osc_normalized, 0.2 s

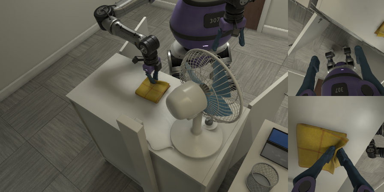R 428 -382 831, 0 0 -100, -74 67 0, 5. L 492 -63 1017, 0 0 -100, 0 -100 0, 100. Camera 1214 -428 1617, -66 -1 -75, 12 98 -13

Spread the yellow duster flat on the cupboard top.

[0.013, -0.009, 0.048, 0.000, 0.000, 0.000, 0.93, 0.000, 0.000, 0.000, 0.000, 0.000, 0.000, -1.00]
